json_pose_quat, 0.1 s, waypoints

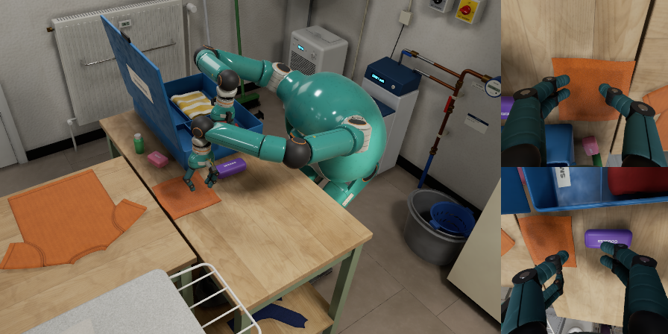R 493 -47 959, 17 -1 -99, -99 0 -17, 47, tips 0 -33 146, 12 32 147, -12 32 147. L 624 64 888, 6 0 -100, 100 0 6, 43, tips 0 30 146, 12 -29 147, -12 -30 147. Base. Camera 1124 1088 1925, -43 -63 -64, -84 54 4
{"right": {"position": [0.493, -0.047, 0.959], "rotation": [0.059, -0.706, 0.703, -0.063], "gripper": 0.047, "thumb": [0.000, -0.033, 0.146], "index": [0.012, 0.032, 0.147], "middle": [-0.012, 0.032, 0.147]}, "left": {"position": [0.624, 0.064, 0.888], "rotation": [0.020, 0.707, 0.707, 0.021], "gripper": 0.043, "thumb": [0.000, 0.030, 0.146], "index": [0.012, -0.029, 0.147], "middle": [-0.012, -0.030, 0.147]}, "base": [0.000, 0.000, 0.000]}

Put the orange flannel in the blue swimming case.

{"right": {"rotation": [0.057, -0.704, 0.705, -0.062], "thumb": [0.000, -0.032, 0.146], "index": [0.012, 0.031, 0.147]}, "left": {"position": [0.655, 0.056, 0.853], "rotation": [0.022, 0.706, 0.707, 0.023], "gripper": 0.042, "index": [0.012, -0.030, 0.147]}, "base": [0.000, -0.001, 0.000]}
